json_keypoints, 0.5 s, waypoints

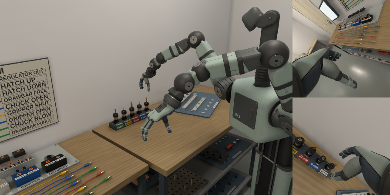R 370 -650 1077, 0 1 -100, 29 -96 -1, 61, tips 13 3 104, 20 76 105, 6 76 105, -8 33 56. L 570 72 1155, 0 0 -100, -100 0 0, 81, tips 13 10 103, 18 -89 104, 3 -89 105, -11 -90 102. Base. Camera 848 796 1579, -30 -89 -35, -94 33 -3
{"right": {"points": [371.0, -650.9, 1196.7, 358.5, -611.3, 1077.1, 382.4, -688.8, 1076.4], "thumb": [12.5, 2.6, 104.2], "index": [19.9, 76.3, 105.3], "middle": [5.6, 76.5, 105.0], "ring": [-8.1, 33.4, 55.6]}, "left": {"points": [570.3, 71.6, 1275.0, 519.7, 71.6, 1155.1, 620.3, 71.7, 1154.9], "thumb": [12.6, 10.3, 103.3], "index": [17.7, -89.0, 104.3], "middle": [3.4, -89.5, 105.3], "ring": [-10.6, -90.1, 102.1]}, "base": [0.0, 0.0, 0.000]}

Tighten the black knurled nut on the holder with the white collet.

{"done": true}
